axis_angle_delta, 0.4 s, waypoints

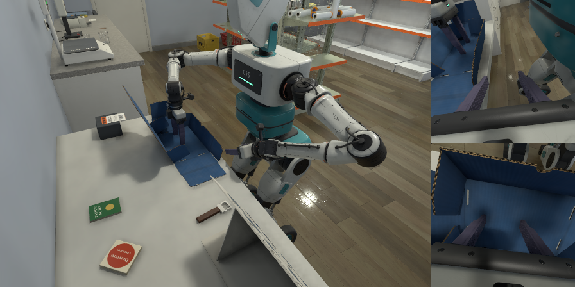R 410 -173 795, 1 0 -100, 1 100 0, 85. L 234 77 819, 6 -84 -54, -100 -2 -7, 76. Base. Camera 748 871 1522, -38 -72 -58, -88 47 -1

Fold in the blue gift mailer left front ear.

right position: -0.2 -0.1 -1.0; rotation: -0.27 0.61 0.75 0.6; gripper: 8.5
left position: 1.2 0.0 0.1; rotation: -0.75 -0.66 0.06 0.7
